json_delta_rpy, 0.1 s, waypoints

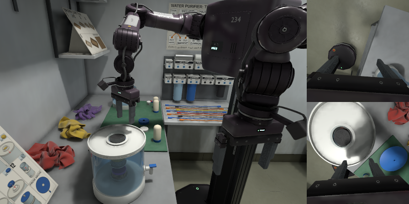R 502 -107 1014, 1 0 -100, 30 -95 0, 61. L 383 299 1048, 0 -1 -100, 94 -33 0, 110. Base. Camera 726 469 1322, -48 -80 -36, -86 50 3

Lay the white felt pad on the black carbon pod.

{"right": {"position": {"x": -51.9, "y": -59.4, "z": -17.8}, "rotation": {"roll": 0.1, "pitch": 0.2, "yaw": -0.1}, "grip": 0.58}, "left": {"position": {"x": 0.5, "y": 0.8, "z": -0.5}, "rotation": {"roll": 0.3, "pitch": 0.0, "yaw": -0.4}}, "base": {"forward": -0.1, "left": -0.5, "turn_left": 0.0}}
